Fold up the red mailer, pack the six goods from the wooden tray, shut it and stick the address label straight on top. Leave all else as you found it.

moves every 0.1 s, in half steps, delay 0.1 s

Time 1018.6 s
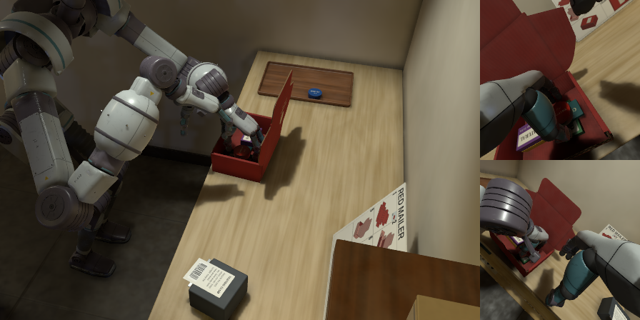C542 R477736544500600500600500503100t522498654i530618655m506619655e388749475 L507779571500600500405500532079t521493653i530394655m505393655e458775681

Lt500499500
hold
L500482500e511488499
L500446500
L507422514
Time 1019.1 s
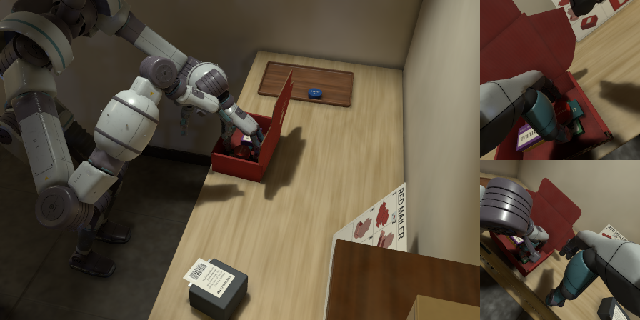C542 R477736544500600500600500503100t522498654i530618655m506619655e388749475 L507778571500600500405500532080t521492653i530393655m505392655e458774681

L515424544
L528442580
L535470609e502484586
L540492625500498503500e491490606
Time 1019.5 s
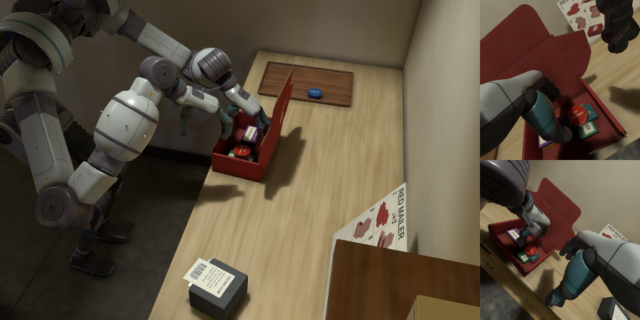C542 R477736544501600500600499503100t522498654i530618655m506619655e387749475 L511762583500600500405500532080t521492653i530393655m505392655e463767690

L543502627e481492608
L543502625500498500500e475492605
L543500625e472488603
L542500626500498500500e469486600
